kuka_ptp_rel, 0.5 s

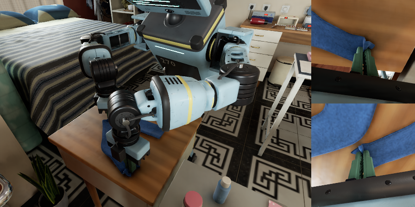R joints 125 6 -86 73 -92 93 -63, 568 17 171, 0 0 -100, 75 66 0, 4. L joints 131 27 -97 63 96 -88 40, 665 225 171, 0 0 -100, -8 100 0, 4. Torso joints 255. Base. Camera 858 478 620, -63 -52 -58, -64 77 1

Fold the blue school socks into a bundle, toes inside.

R: PTP_REL {A1 -0.01, A2 0.07, A3 0.01, A4 0.25, A5 -0.12, A6 -0.15, A7 0.13}
R: GRIP(6.6)
L: PTP_REL {A1 0.03, A2 0.15, A3 0.05, A4 0.36, A5 -0.18, A6 0.18, A7 -0.22}
L: GRIP(6.8)
